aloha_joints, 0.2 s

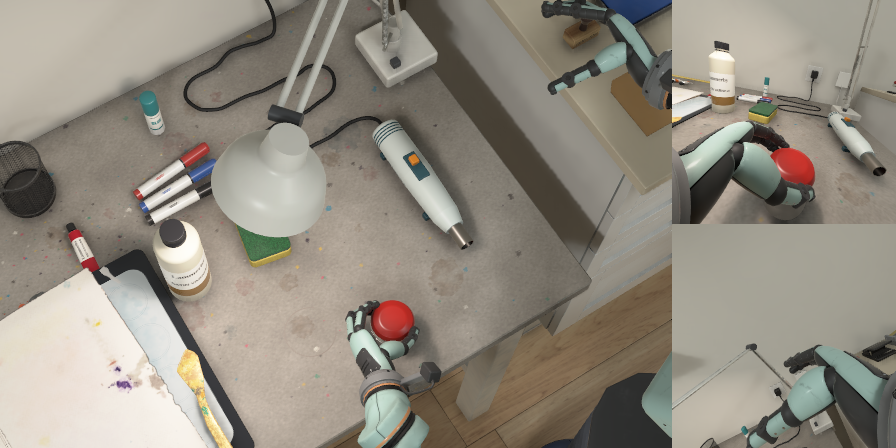R joints 8 97 70 144 -163 134 -87, 373 -356 1239, 93 21 -30, 23 -97 6, 81, tips 13 -10 103, 18 89 104, 3 90 105. L joints 79 32 -80 94 41 -22 111, 496 -144 813, -28 -77 -57, -94 35 -1, 54, tips 17 -7 105, 20 -71 105, 4 -74 105. Torso joints 161. Camera 434 371 2304, 11 -39 -91, -97 -24 -1
[1.373, 0.565, -1.395, 1.639, 0.710, -0.376, 1.939, 0.67, 0.017, -0.007, 0.105, 0.020, -0.071, 0.105, 0.004, -0.074, 0.105, 0.144, 1.695, 1.223, 2.505, -2.839, 2.336, -1.522, 1.00, 0.013, -0.010, 0.103, 0.018, 0.089, 0.104, 0.003, 0.090, 0.105, 0.161]

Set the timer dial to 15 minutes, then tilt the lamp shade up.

[1.564, 0.555, -1.638, 1.536, 0.836, -0.080, 1.813, 0.48, 0.015, -0.030, 0.102, 0.017, -0.056, 0.104, 0.004, -0.066, 0.104, 0.144, 1.692, 1.223, 2.501, -2.838, 2.333, -1.524, 1.00, 0.013, -0.010, 0.103, 0.018, 0.089, 0.104, 0.003, 0.090, 0.105, 0.160]
